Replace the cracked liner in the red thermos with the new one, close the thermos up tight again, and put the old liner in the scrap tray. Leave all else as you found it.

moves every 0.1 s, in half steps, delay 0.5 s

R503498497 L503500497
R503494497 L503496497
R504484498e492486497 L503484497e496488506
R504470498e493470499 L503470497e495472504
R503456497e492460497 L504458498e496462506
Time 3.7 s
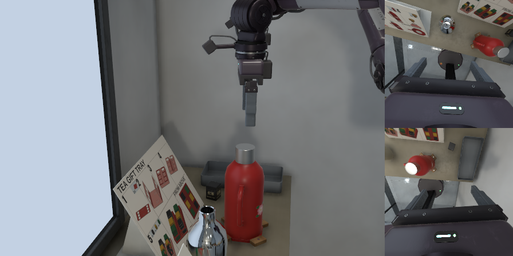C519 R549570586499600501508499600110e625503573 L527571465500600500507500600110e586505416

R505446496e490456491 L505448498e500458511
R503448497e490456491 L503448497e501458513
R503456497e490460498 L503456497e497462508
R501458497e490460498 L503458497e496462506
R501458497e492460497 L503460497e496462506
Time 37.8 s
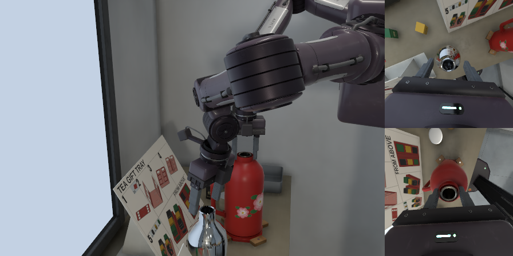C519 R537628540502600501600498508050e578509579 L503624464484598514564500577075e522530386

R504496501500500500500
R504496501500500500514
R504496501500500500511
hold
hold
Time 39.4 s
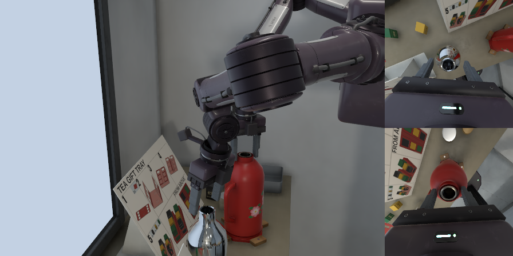C519 R537628540501600501597498524061e578507577 L503625464484598514564500577075e522530386

R503500500502600501500
R504498498500600500500
R504498501500602500500
R503500503500602500500
R503500503500600500500
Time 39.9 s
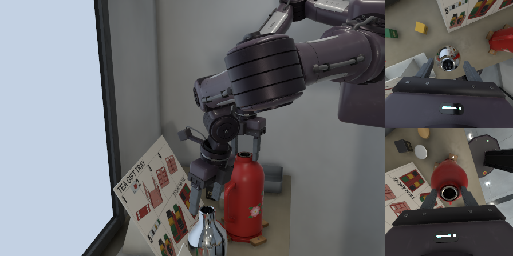C519 R538628540502600499575498434061e580515584 L503625464484598514564500577075e522530386

R503500503500600500500e502522504
R503498500500602500500
R503498500502602501500
R504500501502600501500
R504500501500600500500
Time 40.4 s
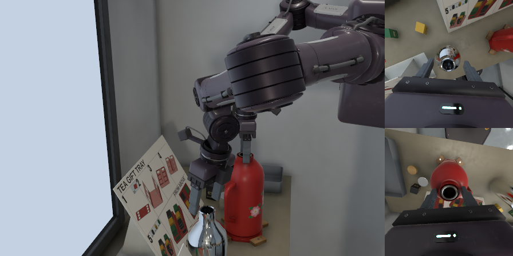C519 R538628539501600498488498401061e582523587 L503624464484598514564500577075e522530386

R503498500500602500500e497504497
R503498500500594500500e495494496
R503498500500558500500
hold
hold
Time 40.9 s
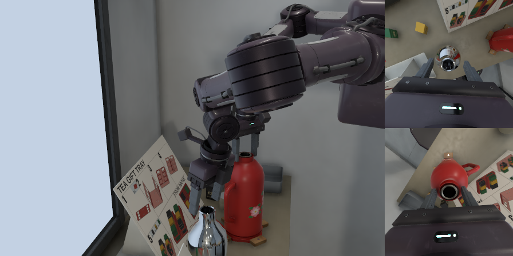C519 R537628539499600499412499453061e583530589 L503625464484598514564500577075e523531386

R502498501500500500460
R502498501500500500460
R503498500499500502460
hold
R504500501500500500460
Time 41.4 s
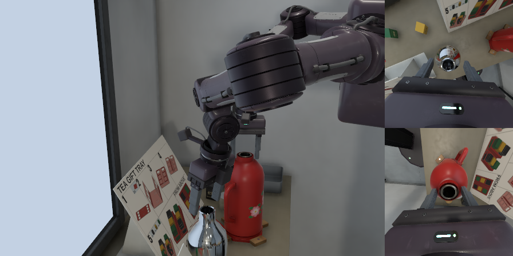C519 R537628539499600500400499507061e583531589 L503625464484598514564500577075e522530386

R503500500500500500490
R503500500500492500490
R502500501500454500490
R502498501500414500500e492474491
R503498500500396500500
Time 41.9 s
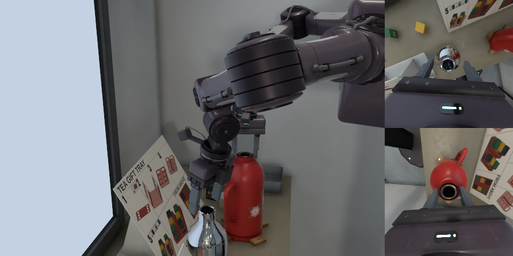C519 R537628539498600499400499507051e584531590 L503625464484598514564500577075e522530386

R504498501500394500500
R504498501500394500500
R504498501502394501500e492472488
R504498501502394501500
R504500501500394500500
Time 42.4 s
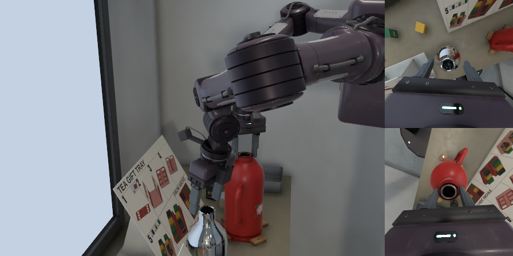C519 R537628539499600499407498464051e583528589 L503625464484598514564500577075e522530386

R504500501500394500500e490470481
R506498499502392501500
R504498501500394500500
R503498503500394500500
R503498503500394500500
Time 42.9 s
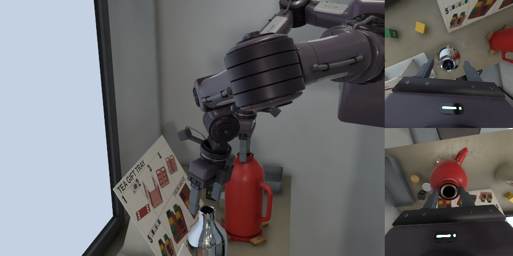C519 R537628539500600498482498402051e581521587 L503625464484598514564500577075e522530386

R505498504502394501500e490468471
R505498504502394501500e494482482
R505498504502392501500e496496492
R503498503502394501500e495502496
R503498503500394500500
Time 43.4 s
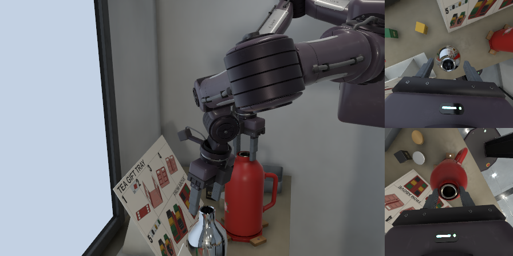C519 R537627540502600499575498434051e580513582 L503625464484598514564500577075e522530386

R502498504500394500500
R503498503502400501500
R503494500502438501500
R503488500
hold
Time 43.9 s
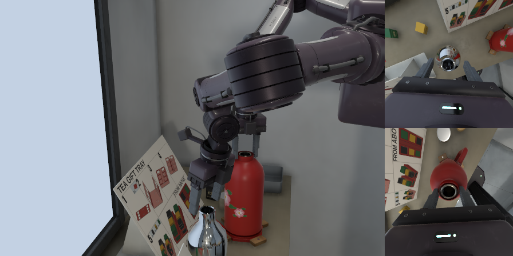C519 R537627540501600500596499529051e579508579 L503624464484598514564500577075e522530386

hold
R503498500500500500500
hold
R503494500
R503482503
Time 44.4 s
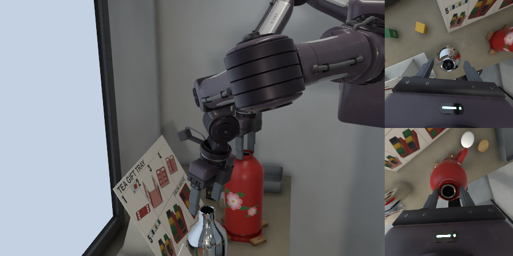C519 R537626540501600501564499577051e578503575 L503625464484598514564500577075e522530386

R505466504
R503452503502508501500
R502444501502516501500
R501428498500526500500
R504408498500536500500
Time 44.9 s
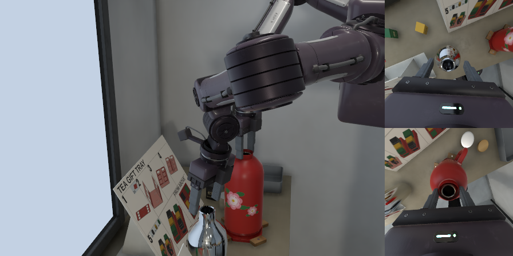C519 R537625540501600501564499577051e578503575 L503625464484598514564500577075e522530386

R504390501500542500500
R503378503499546502500
R503372500499548502500
R504372498502548501500
R508380506502548501500
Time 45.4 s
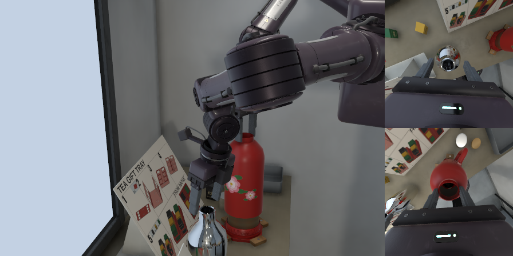C519 R537610540501600502575498566051e584495576 L503625464484598514564500577075e522530386

R516396518500548500500e548468498
R531422535499546502500e555478512
R547446554499546502500e562492528
R565470572500546500500e571504540
R573492581500548500500e574516545
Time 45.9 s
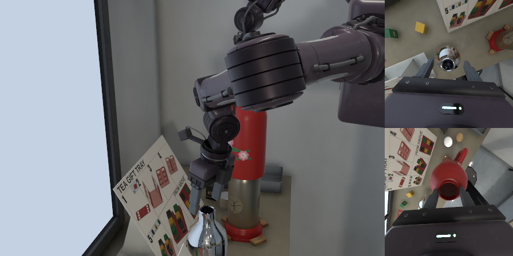C519 R537576540501600501596498527051e598482578 L503624464484598514564500577075e522530386

R569518580500548500500
R559542574501548498500
R550570562501548498500
R543594548501548498500
R541608539500546500500e516554537
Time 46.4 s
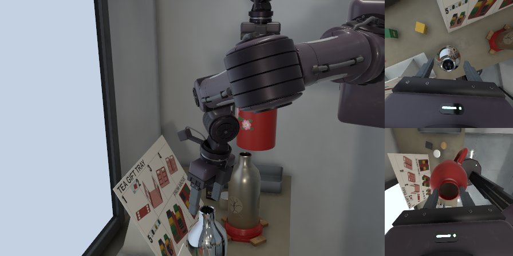C519 R549561554501600500598499482051e616478584 L503625464484598514564500577075e522530386

R537612533500544500500e509552530
R527616524500534500500e490556528
R513616516498520499500e473570530
R505610509498510499500e469582529
R502604504e471582523
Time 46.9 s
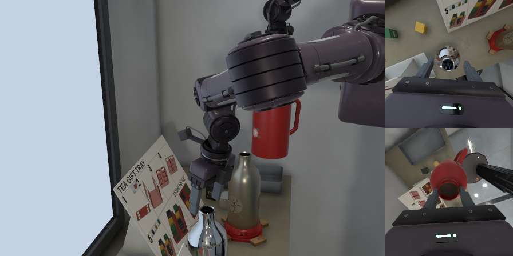C519 R564579571501600500580499440051e630490597 L503624464484598514564500577075e522530386

R504592501e477568515
R507578498e480560509
R505560497e486552507
R504546498e487544503
R501534498500500500500e489530501
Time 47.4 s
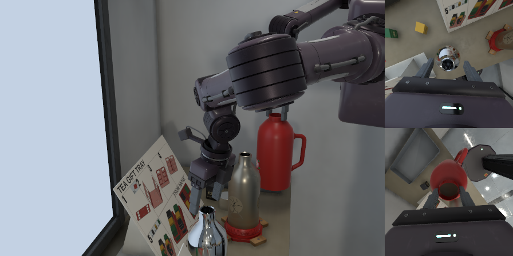C519 R568611576501600499564499423051e629508606 L503624464484598514564500577075e522530386

R498526499e487516500
R500514497
hold
hold
hold
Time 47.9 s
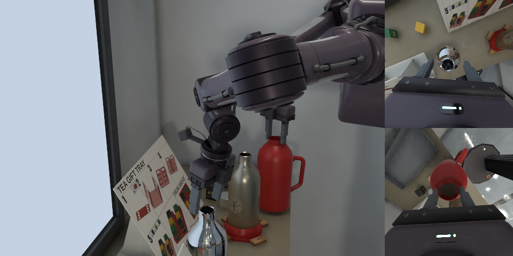C519 R569630576501600499564498423051e625524609 L503625464484598513564500577075e523530386

R503498500500500500517
hold
hold
R501498498
hold
hold
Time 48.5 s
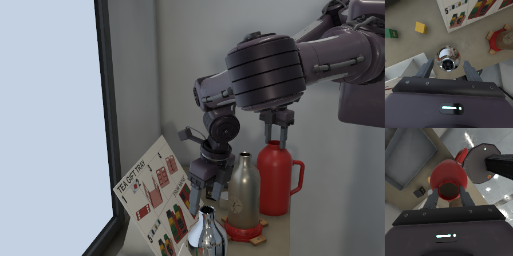C519 R568633576501600499564499423051e624527609 L503624464484598514564500577075e523530386

R503490500
R501472498
R498454496
R494446492
R485454477
